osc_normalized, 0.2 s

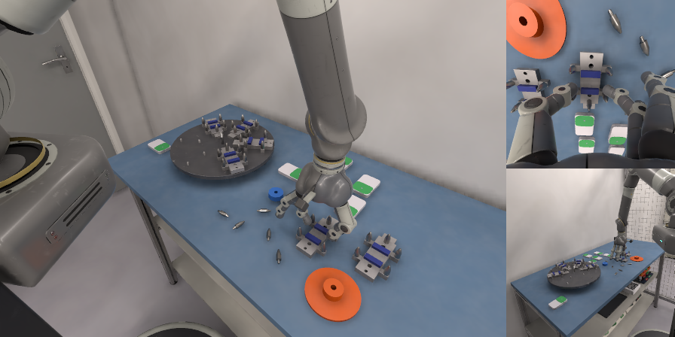R 303 -434 49, 0 0 -100, 56 83 0, 45, tips 0 -35 176, 30 95 176, 0 33 178, -30 99 175. Base. Camera -147 -376 556, 78 16 -61, 17 -98 -5

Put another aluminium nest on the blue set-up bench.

[0.015, 0.019, 0.239, 0.005, 0.000, 0.033, 0.19, 0.000, -0.020, 0.000, 0.000, 0.073, -0.042, 0.000, 0.027, 0.000, 0.000, 0.087, -0.058, 0.000, 0.000, 0.000]
